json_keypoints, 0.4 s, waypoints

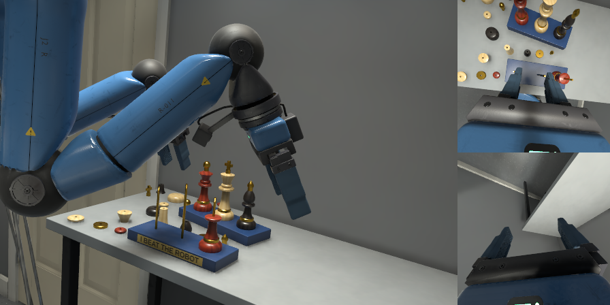R 375 -358 281, 41 -20 -89, 49 87 3, 94. L 446 113 220, 44 16 -88, 36 -93 1, 47. Base. Camera -95 -835 467, 58 79 -19, 81 -57 10
{"right": {"points": [325.8, -333.9, 387.7, 347.4, -407.5, 279.2, 403.2, -308.2, 282.8]}, "left": {"points": [392.4, 93.1, 325.7, 457.5, 81.2, 220.1, 433.5, 144.1, 219.8]}, "base": [0.0, 0.0, 0.000]}

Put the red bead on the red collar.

{"right": {"points": [325.8, -334.2, 387.6, 347.4, -407.9, 279.2, 403.2, -308.5, 282.8]}, "left": {"points": [336.0, 199.8, 242.4, 400.1, 185.5, 136.5, 379.1, 249.5, 136.5]}, "base": [0.1, -0.2, -0.001]}
